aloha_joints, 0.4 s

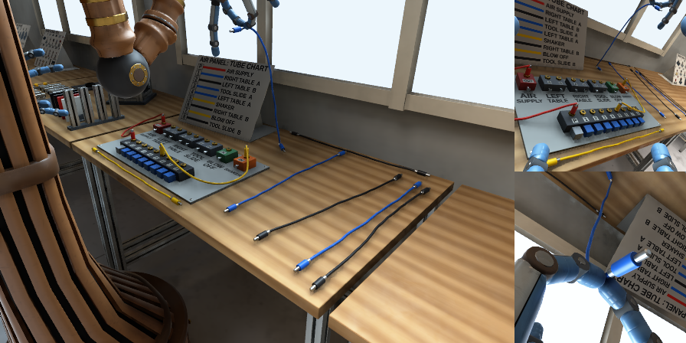R joints -13 1 3 143 -5 -114 -76, 544 -177 419, 50 1 -86, 11 99 7, 0, tips 0 -7 165, 121 0 174, 1 11 165, -121 0 174. L joints 13 -56 33 98 126 -90 34, 123 297 244, 84 -55 2, -19 -26 95, 195, tips 0 110 179, 110 0 179, 0 -109 179, -109 0 179. Torso joints 622. Camera -220 -1006 505, 63 64 -44, 72 -70 0
[0.227, -0.973, 0.576, 1.708, 2.197, -1.567, 0.585, 1.00, 0.000, 0.110, 0.179, 0.110, 0.000, 0.179, 0.000, -0.109, 0.179, -0.109, 0.000, 0.179, -0.233, 0.021, 0.045, 2.490, -0.095, -1.988, -1.319, 0.00, 0.000, -0.007, 0.165, 0.121, 0.000, 0.174, 0.001, 0.011, 0.165, -0.121, 0.000, 0.174, 0.622]

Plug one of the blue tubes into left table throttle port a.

[0.227, -0.972, 0.576, 1.707, 2.197, -1.567, 0.585, 1.00, 0.000, 0.110, 0.179, 0.110, 0.000, 0.179, 0.000, -0.110, 0.179, -0.110, 0.000, 0.179, -0.273, 0.020, 0.009, 2.461, -0.117, -1.978, -1.041, 0.00, 0.000, -0.001, 0.161, 0.121, 0.000, 0.174, 0.000, 0.002, 0.159, -0.121, 0.000, 0.175, 0.622]
